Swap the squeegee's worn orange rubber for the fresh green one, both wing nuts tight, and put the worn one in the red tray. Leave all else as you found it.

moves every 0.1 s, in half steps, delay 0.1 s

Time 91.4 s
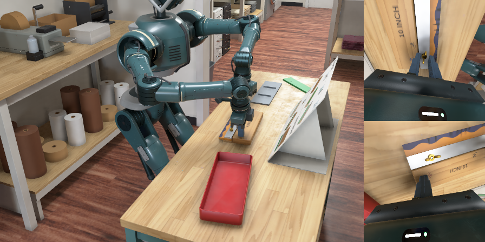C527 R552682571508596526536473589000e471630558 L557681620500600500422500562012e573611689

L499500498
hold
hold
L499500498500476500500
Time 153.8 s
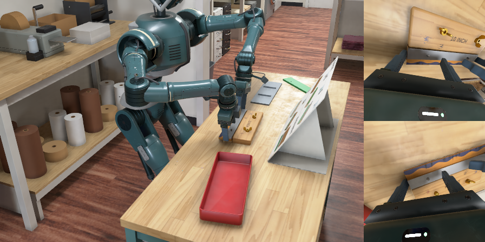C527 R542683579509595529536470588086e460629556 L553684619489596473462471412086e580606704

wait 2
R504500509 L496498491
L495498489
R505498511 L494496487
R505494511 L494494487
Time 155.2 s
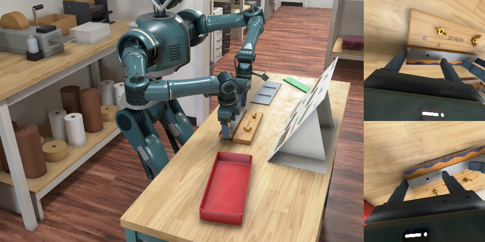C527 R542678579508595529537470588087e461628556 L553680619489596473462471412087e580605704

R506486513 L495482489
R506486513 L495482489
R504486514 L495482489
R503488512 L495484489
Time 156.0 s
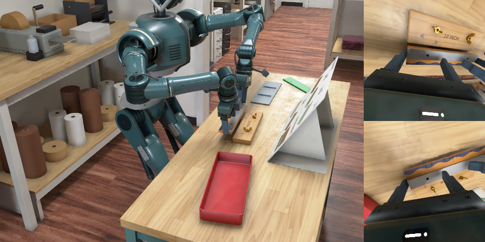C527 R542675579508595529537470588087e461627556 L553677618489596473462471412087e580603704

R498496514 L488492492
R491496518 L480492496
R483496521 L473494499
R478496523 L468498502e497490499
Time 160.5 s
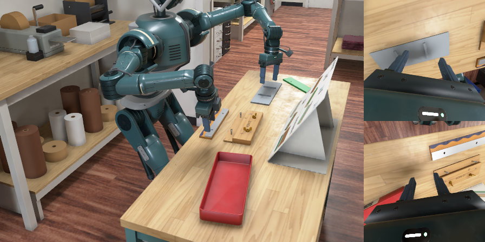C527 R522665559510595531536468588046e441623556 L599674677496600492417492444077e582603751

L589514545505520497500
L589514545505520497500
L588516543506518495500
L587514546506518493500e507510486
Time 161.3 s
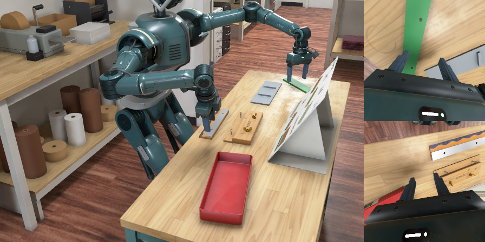C527 R522665559510595531536468588046e441622556 L633681695499600499406499465077e585610747

L534534506
L520528504
L508522503
L501518502
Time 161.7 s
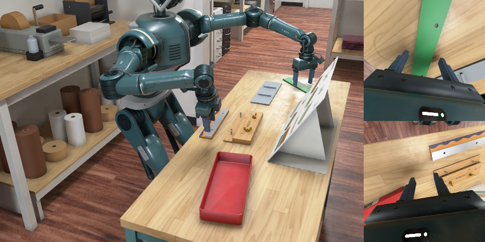C527 R522665559509595531536468588046e441622556 L639688697499600500406499466077e586614743

L499518498
L499512498
L500504500
hold
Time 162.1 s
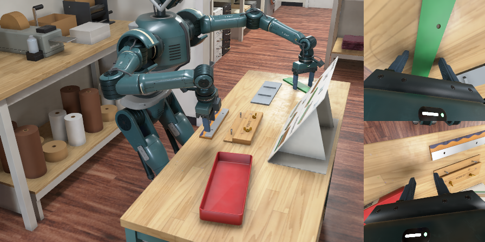C527 R522665559509595531536468588046e441622556 L639690697500600500406500466077e586615743

L500500500
L500500500500500500489
L497500503
L495498509500500500460
L497498508500500500467
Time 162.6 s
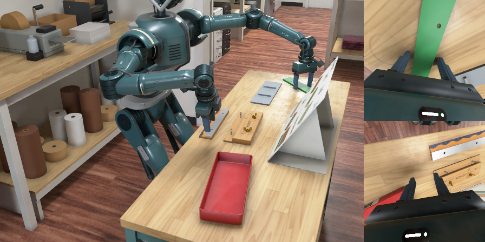C527 R522665559509595531536468588046e441622556 L639690697500600500406500466057e586615744

hold
hold
hold
hold
L500492500
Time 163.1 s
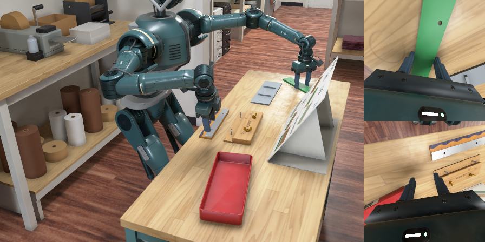C527 R522665559509595531536468588046e441622556 L638690698500600500406500466049e586615745

L500482500
L500476500
L496476500500498500500
L482474495500484500500
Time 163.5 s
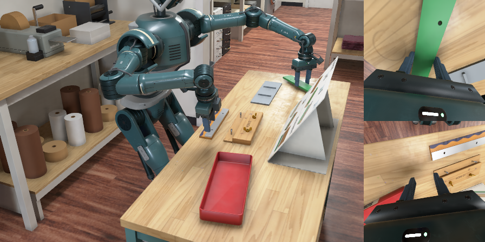C527 R522665559509595531536468588046e441622556 L638685698500600500407500464049e585613745

L466474489500470500500
R500500500 L457474489500464500500
L456472490500464500500
L458470491500464500500
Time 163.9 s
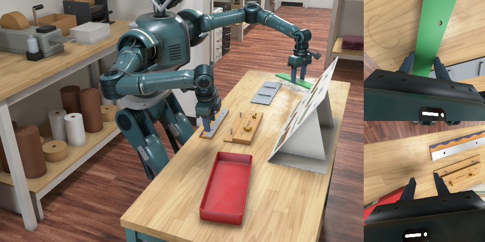C527 R522665559509595531536468588046e441622556 L630680695500600500418500443049e584608750

L460472490501464502500e492476512
L456480481499464503500e495480504
L452490472498464501500e496484502
L450494468500462500500
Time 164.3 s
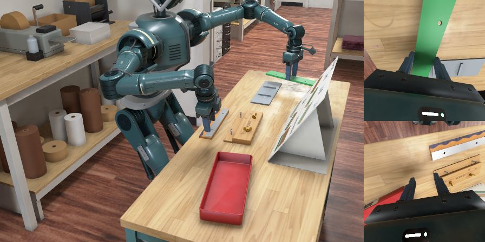C527 R522665559509595531536468588046e441623556 L618676689500600500439500421049e582604752

L447494467500462500500
L446496465500464500500
L448496464500464500500
L448496464501464502500
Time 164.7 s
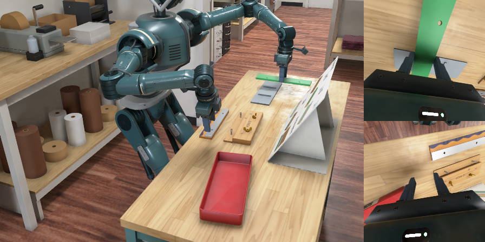C527 R522665559509595531536468588046e441623556 L607675681500600500463500407049e582602750

L448496464501464502500
L446496465500464500500
L446496465498462501500
L447498467498462501500e499482474
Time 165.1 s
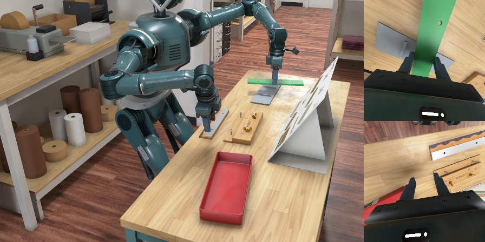C527 R522665559509595531536468588046e441623556 L596675673500600499491499400049e583599746

L447496467500464500500
L445494468500464500500
L444494464500464500500
L450494448500464500500
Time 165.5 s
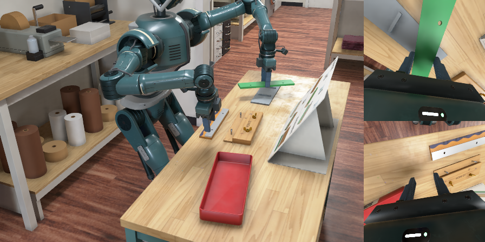C527 R522665559509595531536468588046e441623556 L585674664500600500518500402049e582595739

L456494432500464500500
L456500423500464500500
L455506422498466501500
L452508421498466501500
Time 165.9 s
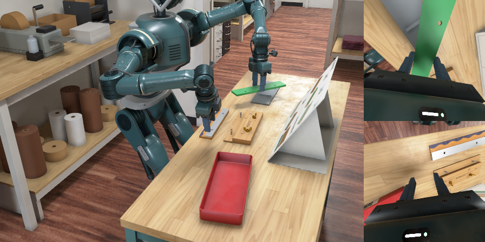C527 R522665559509595531536468588046e441623556 L575674647500600500543500410049e582593723

L452506421500464500500
L454504420500464500500e474494415
L454504420500466500500
L454502420498466501500
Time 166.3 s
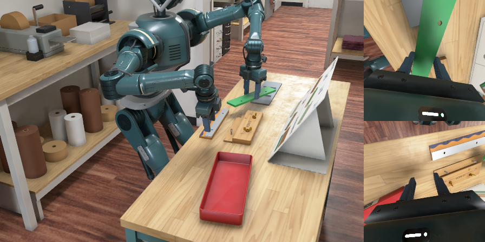C527 R522665559509595531536468588046e441623556 L567675632500600500563500423049e576593704

L452500421498464501500
L453498423500464500500
L453496423499466498500
L453498423499466498500
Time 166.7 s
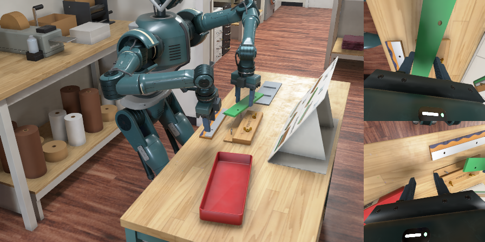C527 R522665559509595531536468588046e441623556 L558675614500600500582500442049e568595687

L455500426498468501500
L467508443498478501500
L479516464500488500500
L483522473500492500500
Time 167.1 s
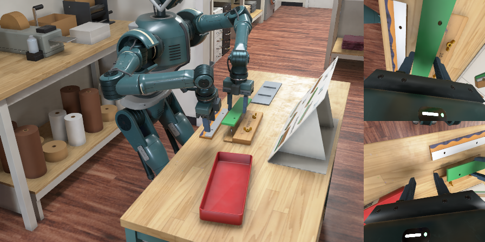C527 R522665559509595531536468588046e441623556 L550677602500600500591500458049e559600676

L482522475499494498500
L488512484
L496504495
L501498502498500501500
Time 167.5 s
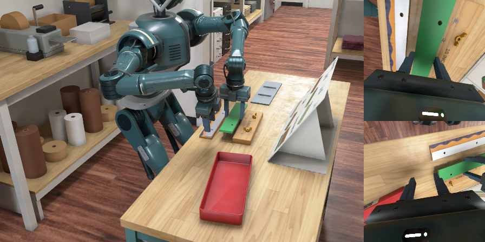C527 R522665559509595531536468588046e441623556 L548680598500600500592499460049e556603672

hold
L500498500
hold
L499502498
L499502498
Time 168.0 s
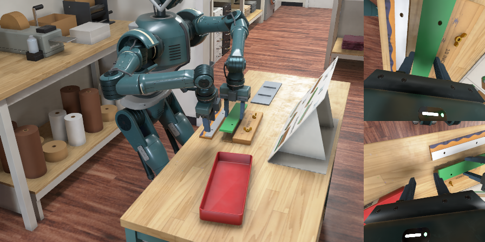C527 R522665559509595531536468588046e441623556 L548680598500600499592500460049e556602672

L497502499502498499500
L496502500
L496502500500500500500
L497502499
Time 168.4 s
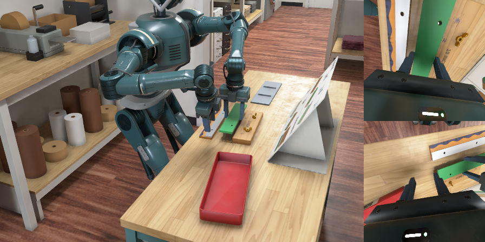C527 R522665559509595531536468588046e441623556 L547681598500600500592500461049e555603672

hold
hold
L500500500
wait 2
L500500500
L502502499
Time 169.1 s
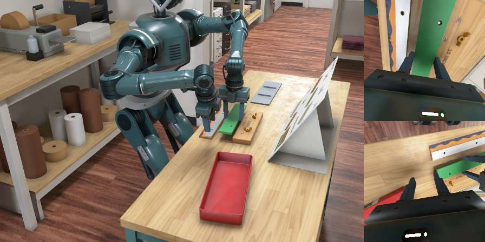C527 R522665559509595531536468588046e441623556 L547681598500600500592500461049e555603672

L503504501
L501506502
hold
L500504500
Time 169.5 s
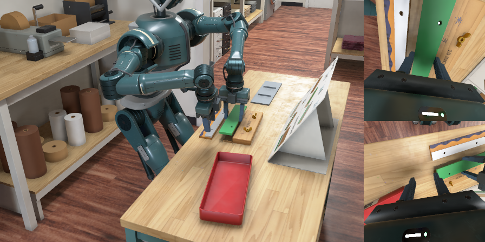C527 R522665559509595531536468588046e441623556 L547682598500600500592500461049e555604672

L499504498
hold
L500500500
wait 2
L500502500
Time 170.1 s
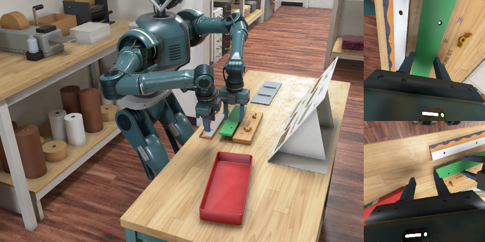C527 R522665559509595531536468588046e441623556 L547683598500600500592500461049e555604671

L500504500
L500504500
L500504500
L500504500
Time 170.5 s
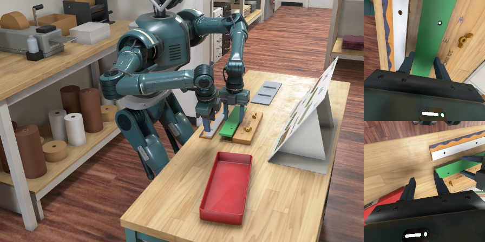C527 R522665559509595531536468588046e441623556 L547684598500600500592500461049e555605671

hold
L500500500
L500500500
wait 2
L500500500500500500514
L500500500500500500511
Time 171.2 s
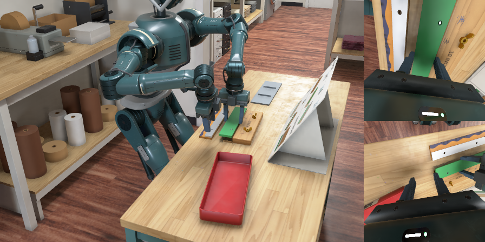C527 R522665559509595531536468588046e441623556 L547685598500600500592500461049e555605671

hold
hold
hold
hold
R501502513498514505500 L500480504
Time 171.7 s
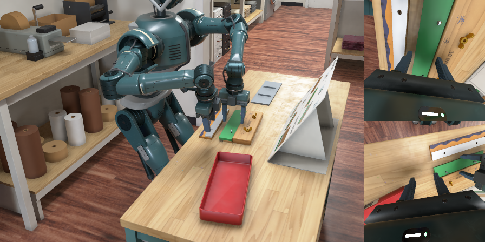C527 R522665559509595531536468588046e441623556 L547685598500600500592500461060e555605671

R505504526497528508500 L503462512
R505504531496534511500 L513458523500502500500
R504504531496534511500 L522464534500504500500
R505504531498534510500 L535472552500508500500
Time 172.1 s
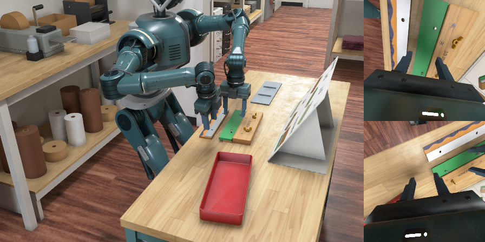C527 R523666565509596525560474576046e442623556 L551676604501600499591499459060e559599676

R506506532498534510500 L544478568500512500500
R506506532498534510500 L548482575501514502500
R504506531496534511500 L546482576501514502500
R504504531496532511500 L545482574502512499500
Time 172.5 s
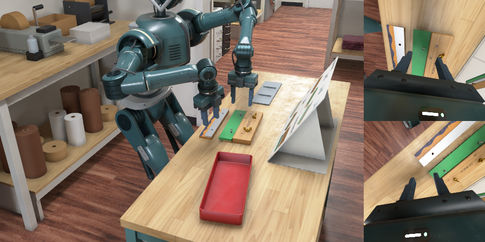C527 R523667572507598521579482558046e444623556 L560672620500600499586500450060e569592691

R504504533498532510500 L544482572502512499500
R507508534497534508500 L546480571500512500500
R509514533496536506500 L547478573500512500500
R511518537496534506500e526496499 L545478574503514501500
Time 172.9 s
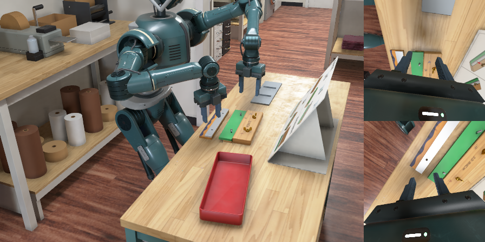C527 R524669579507598517591487539046e448623555 L569668634500600499582499443060e576588708

R511520539494534507500 L540482567503512501500
R513520538494534505500 L525490539500508500500
R512522541495534504500 L509498514
R510522540495536504500 L500500500502500499500
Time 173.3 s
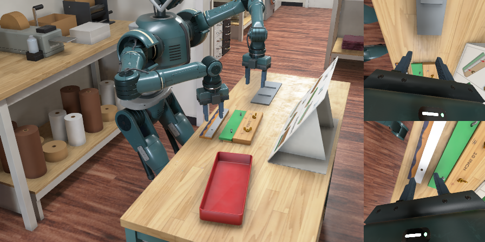C527 R526674589506599510599493512046e455623555 L574665643500600499578499438060e578588718

R510520540495536504500
R510520541494534507500
R512520541494534507500
R514520540495534504500
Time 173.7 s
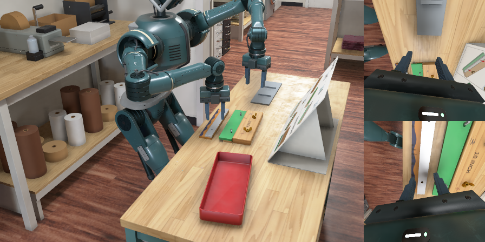C527 R528678598503600505599497485046e464625556 L574665643500600500579500438060e578587718

R512520541495534504500
R511520533495528504500
R507520521497520503500
R503518512500512500500
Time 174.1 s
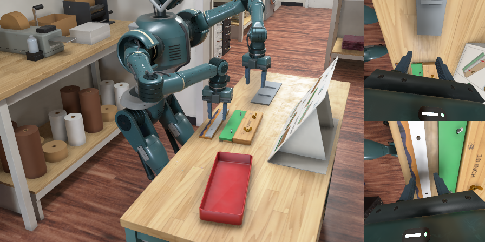C527 R530682604501600502595499468046e473627559 L574665643500600500579500438060e578587718

R501516506500508500500
R500514504500508500500
R500516504500506500500
hold
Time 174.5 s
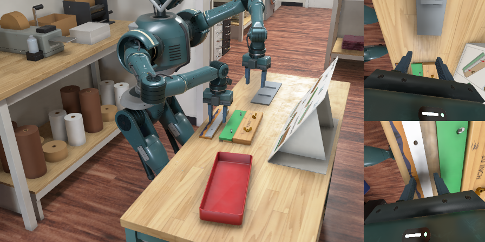C527 R530686605501600502593499463046e473629559 L574665643500600500579500438060e578587718

hold
hold
R502502499500502500493
R501504497500502500465
hold
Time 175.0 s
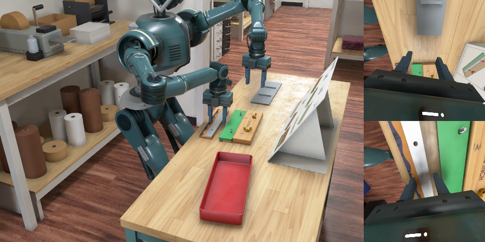C527 R530686605501600502592499462033e473630559 L574665643500600500579500438060e578587718

R500500500
hold
hold
hold
R500494500
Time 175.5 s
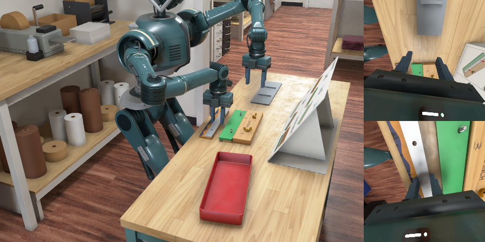C527 R530686605501600502592499462027e473630559 L574665643500600500579500438060e578587718

R499490498
R499486498
R501484497
R509476496
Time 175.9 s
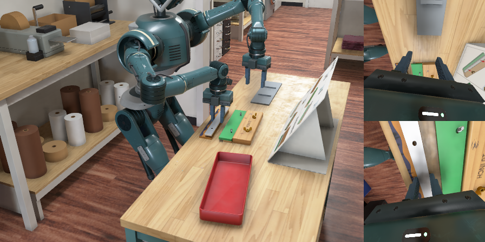C527 R530683605501600502592499462027e473629559 L574665643500600500579500438060e578587718

R519472493
R527474492
R530478488
R537484485
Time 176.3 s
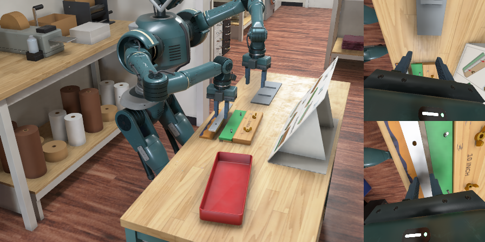C527 R535678603501600502592499462027e476626560 L574665643500600500579500438060e578587718

R543490484
R545494483
R543496484
R530500488
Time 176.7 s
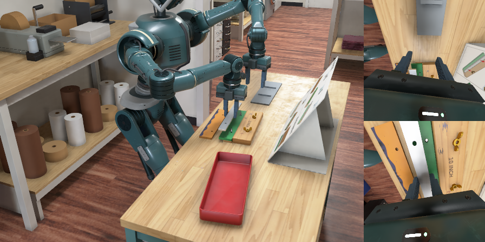C527 R546677599501600502592500462027e482626562 L574665643500600500579500438060e578587718

R516504492
R511508495
R510508498
hold
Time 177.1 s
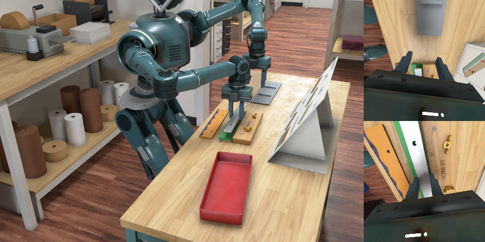C527 R548678598501600502592499462027e484626563 L574665643500600500579500438060e578587718

hold
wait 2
R500502500
R498504501
R498506501
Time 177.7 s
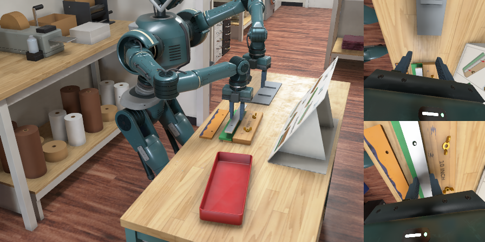C527 R548679598501600502593499462027e484627563 L574665643500600500579500438060e578587718

R500506500
R500506500
R498504501
hold
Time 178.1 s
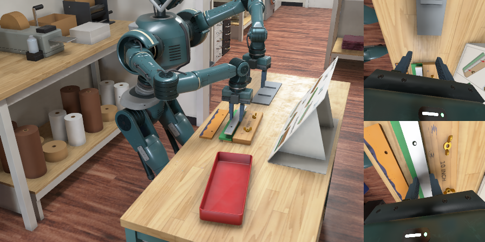C527 R548680599501600502593499462027e484627563 L574665643500600500579500438060e578587718

R500500500
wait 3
R502500499
R501502497
R499502498
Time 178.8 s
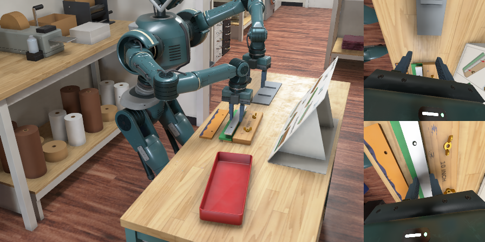C527 R548681598501600502592499462027e484627563 L574665643500600500579500438060e578587718

R498504501
hold
R500502500
hold
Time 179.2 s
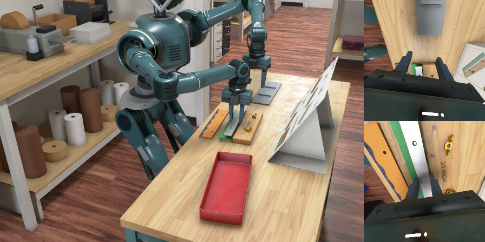C527 R548681598501600502593499462027e484628563 L574665643500600500579500438060e578587718

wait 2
R500502500
R500504500
R500504500
R500502500
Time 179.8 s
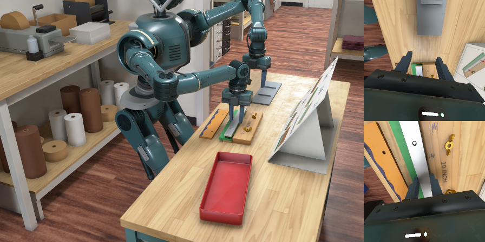C527 R548682598501600502592499462027e484628563 L574665643500600500579500438060e578587718

R500502500
hold
hold
hold
R500500500500498500515
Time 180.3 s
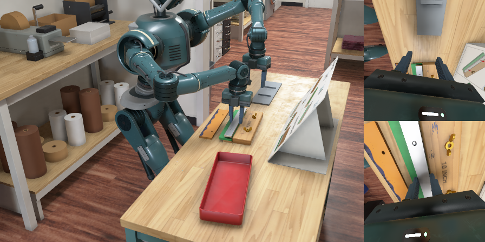C527 R548683598501600502593499462027e484628563 L574665643500600500579500438060e578587718

R500500500500498500510
hold
hold
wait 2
R501480502500490500500 L497504493496500502496
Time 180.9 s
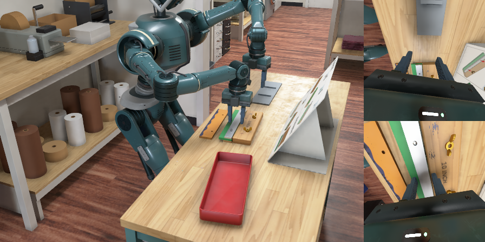C527 R548683598501600502593499463037e484628563 L574665643500600500579500438060e578587718

R503462501500478500500e504476500 L495510485495500503491
R506468493500468500500e502478499 L495512480495500503500
R508486488500464500500 L495512476495500503495
R507494486500462500500 L495512476495500503500
